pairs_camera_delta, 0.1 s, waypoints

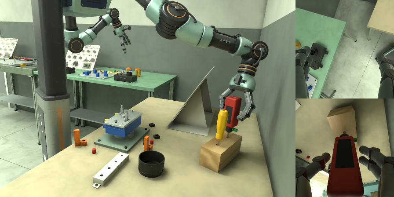R 304 54 771, -33 94 3, 63 24 -74, 56, tips 0 -37 145, 12 36 147, -12 36 147. L -149 -361 1490, 33 78 53, -7 58 -81, 126, tips 0 75 145, 12 -74 147, -12 -74 147. Base. Camera 418, 5 -96 -28

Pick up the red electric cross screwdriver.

R: position x=+0 y=+3 z=+1 rotation rx=+0.2 ry=-0.8 rz=-0.3 grip=-1 thumb thumb_x=+0 thumb_y=+0 thumb_z=+0 index index_x=+0 index_y=+0 index_z=+0 middle middle_x=+0 middle_y=+0 middle_z=+0 | L: position x=+0 y=+0 z=+1 | base forward=+0 left=+0 turn_left=+0.0
